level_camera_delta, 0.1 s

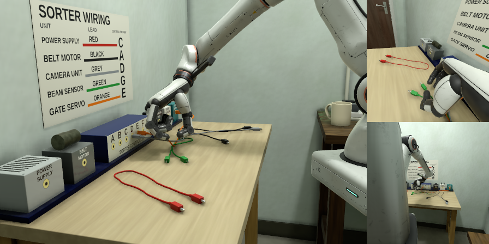R -34 251 951, 16 91 -38, -88 -4 -47, 10, tips 24 44 154, 25 89 157, 9 61 105, -14 57 94, -30 56 85. Base. Camera 303, -1 20 98, 100 3 0

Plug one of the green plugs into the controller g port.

R503511493497486500499t500500500i500499500m500500500r500500499l501500500 B500500500
